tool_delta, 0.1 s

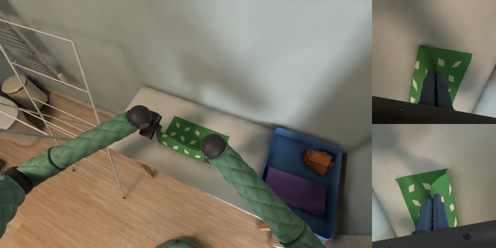R 63 806 294, 10 97 23, -42 25 -88, 2. L -200 808 421, 10 97 22, 42 -24 87, 2. Base. Camera 953, -7 87 49, 100 8 0

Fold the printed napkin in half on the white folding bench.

R501480514491500500498 L499520513509500500498 B500500500
